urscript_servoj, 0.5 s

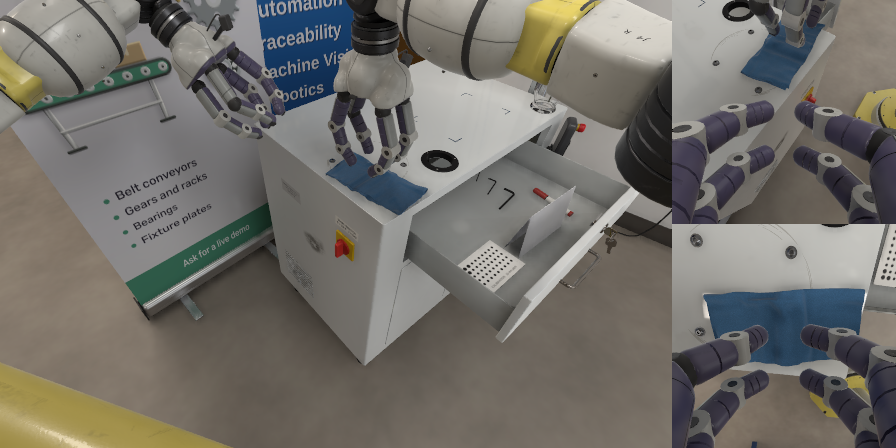R joints 102 -12 -96 44 -79 93 -8, 813 139 936, 4 -3 -100, -45 -89 1, 36, tips 29 -30 235, 29 32 235, -29 31 235, -29 -31 235. L joints 81 49 -64 68 -60 90 -158, 828 399 981, 1 -70 -71, -100 -1 0, 22, tips 30 24 234, 29 -24 235, -29 -24 235, -29 24 235. Torso joints 530. Camera 149 23 1397, 67 20 -71, 29 -96 0
servoj([1.7747, -0.2016, -1.6673, 0.7701, -1.3872, 1.6194, -0.1391]) # right
rq_move(209) # right
set_thumb([0.029, -0.030, 0.235]) # right
set_index([0.029, 0.032, 0.235]) # right
set_middle([-0.029, 0.031, 0.235]) # right
set_ring([-0.029, -0.031, 0.235]) # right
servoj([1.4138, 0.8630, -1.1191, 1.1826, -1.0550, 1.5686, -2.7657]) # left
rq_move(227) # left
set_thumb([0.030, 0.024, 0.234]) # left
set_index([0.029, -0.024, 0.235]) # left
set_middle([-0.029, -0.024, 0.235]) # left
set_ring([-0.029, 0.024, 0.235]) # left
set_torso([0.530])

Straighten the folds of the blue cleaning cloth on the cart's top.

servoj([1.7332, -0.1867, -1.6670, 0.7646, -1.3856, 1.5981, -0.1944]) # right
rq_move(215) # right
set_thumb([0.029, -0.028, 0.234]) # right
set_index([0.029, 0.029, 0.235]) # right
set_middle([-0.029, 0.029, 0.235]) # right
set_ring([-0.029, -0.029, 0.235]) # right
set_index([0.029, -0.024, 0.234]) # left
